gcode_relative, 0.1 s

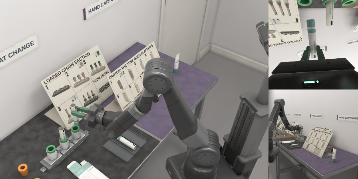R 528 -387 236, 74 -67 -7, 67 74 2, 23. Base. Camera 669 663 1307, -28 -69 -67, -93 37 2

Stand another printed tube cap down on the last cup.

G91 G1 X1.9 Y-3.6 Z-10.4 A-0.6 B-0.3 C-0.3 S19.3
